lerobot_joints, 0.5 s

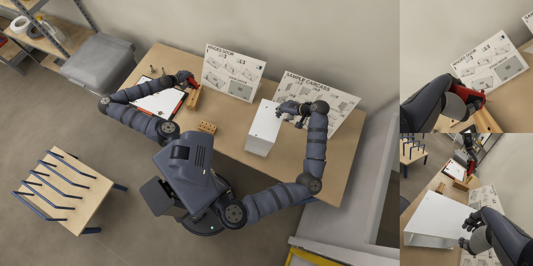R joints 85 21 -67 66 108 -85 -53, 588 -34 308, 0 3 -100, -15 99 3, 21, tips 15 29 124, 21 65 125, 4 65 125, -13 66 122, -28 68 109. L joints 70 121 -80 130 59 -33 54, 383 506 261, 28 -3 -96, -90 -35 -25, 28, tips 37 -27 122, 17 -75 126, 3 -66 124, -12 -62 121, -28 -83 110. Torso joints 727. Base. Camera 32 -226 1282, 17 38 -91, 78 -61 -11
{"right_j1.pos": 85.3, "right_j2.pos": 20.9, "right_j3.pos": -66.6, "right_j4.pos": 66.0, "right_j5.pos": 107.9, "right_j6.pos": -84.7, "right_j7.pos": -52.9, "right_grip.pos": 22, "right_thumb_x.pos": 15.3, "right_thumb_y.pos": 28.8, "right_thumb_z.pos": 124.0, "right_index_x.pos": 21.0, "right_index_y.pos": 64.8, "right_index_z.pos": 125.4, "right_middle_x.pos": 4.0, "right_middle_y.pos": 65.2, "right_middle_z.pos": 125.0, "right_ring_x.pos": -12.8, "right_ring_y.pos": 65.6, "right_ring_z.pos": 121.6, "right_little_x.pos": -27.8, "right_little_y.pos": 67.5, "right_little_z.pos": 109.2, "left_j1.pos": 70.3, "left_j2.pos": 121.2, "left_j3.pos": -80.1, "left_j4.pos": 129.9, "left_j5.pos": 58.6, "left_j6.pos": -33.2, "left_j7.pos": 53.8, "left_grip.pos": 29, "left_thumb_x.pos": 36.8, "left_thumb_y.pos": -27.5, "left_thumb_z.pos": 122.2, "left_index_x.pos": 17.2, "left_index_y.pos": -75.0, "left_index_z.pos": 125.8, "left_middle_x.pos": 3.2, "left_middle_y.pos": -65.6, "left_middle_z.pos": 124.3, "left_ring_x.pos": -12.0, "left_ring_y.pos": -61.7, "left_ring_z.pos": 120.6, "left_little_x.pos": -27.7, "left_little_y.pos": -82.7, "left_little_z.pos": 109.8, "t1.pos": 726.8, "forward.pos": 0.0, "left.pos": 0.0, "turn_left.pos": 0.0}

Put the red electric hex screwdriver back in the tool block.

{"right_j1.pos": 85.3, "right_j2.pos": 21.0, "right_j3.pos": -66.6, "right_j4.pos": 66.2, "right_j5.pos": 108.0, "right_j6.pos": -84.7, "right_j7.pos": -52.8, "right_grip.pos": 23, "right_thumb_x.pos": 15.5, "right_thumb_y.pos": 28.8, "right_thumb_z.pos": 124.0, "right_index_x.pos": 21.1, "right_index_y.pos": 64.7, "right_index_z.pos": 125.4, "right_middle_x.pos": 4.0, "right_middle_y.pos": 65.0, "right_middle_z.pos": 125.2, "right_ring_x.pos": -12.8, "right_ring_y.pos": 65.7, "right_ring_z.pos": 121.7, "right_little_x.pos": -27.7, "right_little_y.pos": 67.7, "right_little_z.pos": 109.1, "left_j1.pos": 61.5, "left_j2.pos": 113.6, "left_j3.pos": -68.3, "left_j4.pos": 123.9, "left_j5.pos": 68.7, "left_j6.pos": -52.8, "left_j7.pos": 44.6, "left_grip.pos": 13, "left_thumb_x.pos": 25.3, "left_thumb_y.pos": -67.0, "left_thumb_z.pos": 104.1, "left_index_x.pos": 19.2, "left_index_y.pos": -43.0, "left_index_z.pos": 115.5, "left_middle_x.pos": 4.8, "left_middle_y.pos": -54.5, "left_middle_z.pos": 119.7, "left_ring_x.pos": -12.0, "left_ring_y.pos": -61.5, "left_ring_z.pos": 120.6, "left_little_x.pos": -27.6, "left_little_y.pos": -82.6, "left_little_z.pos": 109.8, "t1.pos": 726.9, "forward.pos": -0.2, "left.pos": 0.0, "turn_left.pos": 0.0}
